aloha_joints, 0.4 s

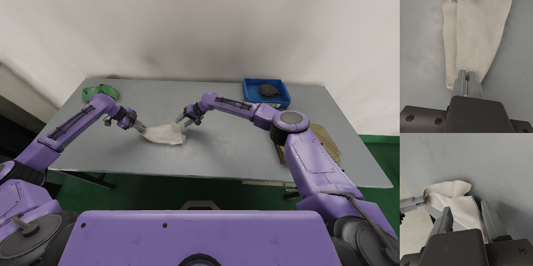R joints 81 11 76 60 -32 -54 34, 568 100 862, -7 71 -70, 7 -70 -71, 50. L joints 53 64 119 88 -52 -89 -45, 524 303 867, 2 -47 -88, -100 -4 0, 5. Torso joints 750. Base. Head 0 57. Camera 120 0 1452, 54 0 -84, 0 -100 0
[0.931, 1.113, 2.082, 1.544, -0.915, -1.559, -0.787, 0.06, 1.407, 0.190, 1.334, 1.042, -0.550, -0.942, 0.601, 0.53, 0.750, 0.000, 0.000, 0.000, 0.000, 1.000]

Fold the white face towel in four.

[0.931, 1.114, 2.082, 1.545, -0.915, -1.559, -0.787, 0.07, 1.314, 0.181, 1.373, 0.999, -0.544, -0.852, 0.512, 0.53, 0.750, 0.000, 0.000, 0.000, 0.001, 1.000]
